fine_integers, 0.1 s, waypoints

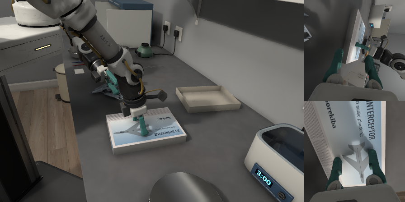R 462 130 803, 15 14 -98, 70 -72 0, 65. L 312 235 853, 85 -29 -44, 31 -39 86, 53. Camera 660 -346 1215, -28 80 -53, 93 37 7
46177,12963,80330,-28269,-11444,-2949,6479,31185,23512,85332,19154,10039,9228,5322

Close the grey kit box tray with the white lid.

45911,13855,80133,-28818,-10247,-3004,6438,29873,22213,85043,18620,10005,9257,5322
